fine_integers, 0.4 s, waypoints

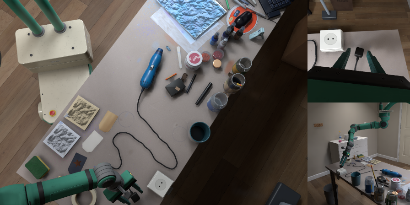R 623 389 61, 44 28 -86, 53 -85 0, 62. Camera 477 494 1353, -19 4 -98, 18 98 1
62349,38947,6132,-27774,-8008,-7706,6182

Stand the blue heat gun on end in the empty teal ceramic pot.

57387,39899,13132,-27282,-10391,-6929,7181
